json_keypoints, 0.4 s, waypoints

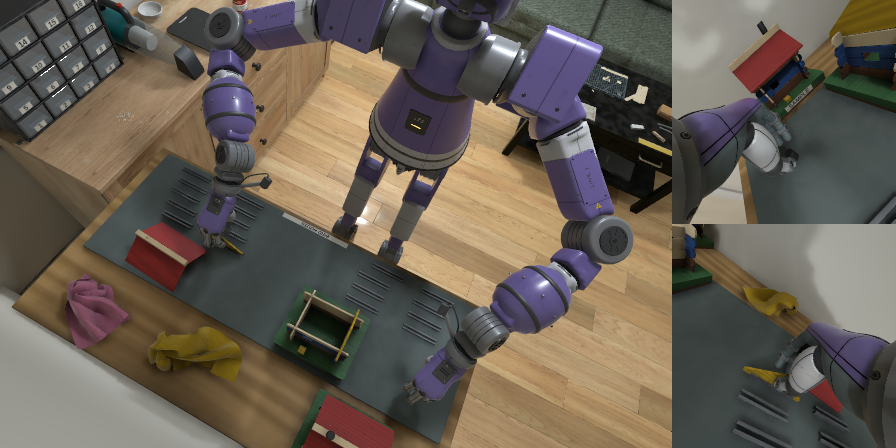R 446 -307 60, 7 0 -100, 100 1 7, 14, tips 15 32 124, 24 61 126, 6 61 125, -10 40 66. L 528 262 45, 7 -2 -100, -96 25 -8, 27, tips 15 -26 124, 24 -68 125, 7 -68 126, -10 -40 66. Base. Camera 739 54 970, -46 -13 -88, -45 89 11
{"right": {"points": [437.4, -307.3, 179.7, 429.4, -306.9, 58.7, 463.2, -306.6, 61.3], "thumb": [15.0, 32.3, 124.4], "index": [23.6, 61.5, 125.8], "middle": [6.1, 61.0, 125.4], "ring": [-9.8, 40.2, 65.9]}, "left": {"points": [519.5, 264.5, 165.0, 505.3, 267.6, 43.6, 550.8, 255.7, 47.1], "thumb": [15.0, -25.7, 124.4], "index": [24.0, -67.6, 125.2], "middle": [6.7, -68.2, 125.6], "ring": [-9.8, -40.2, 66.0]}, "base": [0.0, 0.0, 0.000]}

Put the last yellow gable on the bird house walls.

{"right": {"points": [438.0, -306.8, 169.6, 431.3, -306.9, 48.9, 460.9, -307.0, 50.9], "thumb": [15.0, 35.3, 124.4], "index": [23.6, 57.5, 125.8], "middle": [6.1, 58.0, 125.4], "ring": [-9.8, 40.2, 66.0]}, "left": {"points": [519.5, 264.6, 165.3, 505.3, 267.6, 43.9, 550.8, 255.7, 47.4], "thumb": [15.0, -25.8, 123.9], "index": [24.0, -67.3, 125.2], "middle": [6.7, -68.3, 125.5], "ring": [-9.8, -40.0, 65.5]}}
